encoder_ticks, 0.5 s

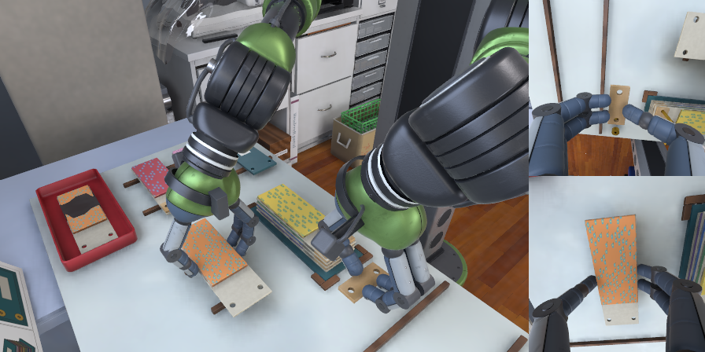R joints -38 37 44 -30 -52 -129, 614 142 60, 0 0 -100, -100 0 0, 53, tips 0 -35 145, 12 35 146, -12 35 147. L joints 20 12 89 39 -111 82, 515 316 100, 0 3 -100, 1 -100 -3, 14, tips 0 16 129, 12 -16 131, -12 -16 131. Torso joints 663. Base. Camera 749 465 446, -46 -66 -60, -81 59 -3
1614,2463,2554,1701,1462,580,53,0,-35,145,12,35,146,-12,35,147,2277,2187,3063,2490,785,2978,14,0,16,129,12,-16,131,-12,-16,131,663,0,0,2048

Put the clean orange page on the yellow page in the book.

1603,2408,2741,1738,1340,515,39,0,-28,144,12,30,146,-12,31,146,2277,2187,3063,2490,785,2978,0,0,12,127,12,-13,130,-12,-13,130,663,0,0,2048
